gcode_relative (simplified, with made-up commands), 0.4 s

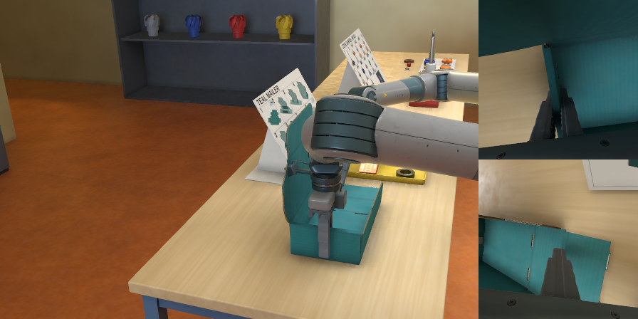R 560 -191 824, 12 57 -81, -1 -82 -58, 0. L 526 157 804, 0 0 -100, -1 -100 0, 9. Base. Camera 282 1271 1511, 35 -86 -38, -93 -35 -5

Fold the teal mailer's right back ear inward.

T1 G91 G1 X48.6 Y-2.4 Z-6.1 A8.6 B-2.2 C-1.7 S0.0
T2 G91 G1 X0.0 Y0.0 Z0.0 A0.0 B0.0 C0.0 S4.0
